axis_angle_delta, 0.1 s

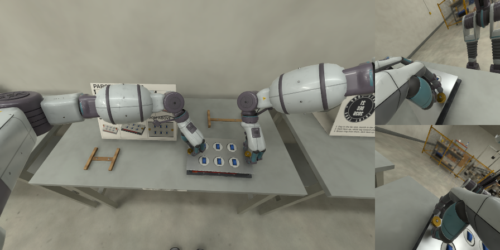R 483 -269 67, 0 -1 -100, -99 -13 0, 34, tips 20 30 153, 34 85 155, 8 83 154. L 488 -4 71, 1 -1 -100, 57 82 0, 0, tips 10 -59 147, 35 -73 155, 8 -71 155. Base. Head 3 50. Camera 145 2 661, 64 3 -77, 4 -100 0

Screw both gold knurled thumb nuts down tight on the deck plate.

right position: 0.1 -0.1 0.0; gripper: 3.5; thumb: 0.2 0.1 0.1; index: 0.0 0.0 0.0; middle: 0.1 0.1 0.1
left position: 0.1 0.3 -0.2; rotation: 0.83 0.44 -0.34 0.3; thumb: 1.4 -2.1 -0.9; index: -0.4 2.0 -0.8; middle: -0.1 1.8 -1.0
base: 0.0 0.0 0.0
